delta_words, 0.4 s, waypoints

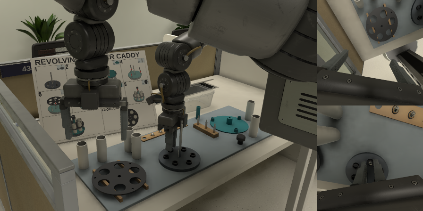R 51 477 797, 0 100 0, 42 0 91, 19. L -130 314 567, 0 100 0, 100 0 0, 110. Base. Camera 1268, 1 39 92, 100 -3 0

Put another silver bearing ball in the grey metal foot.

R left 26 up 18 away 49 tipaway 0 open 4 L right 0 B500500500
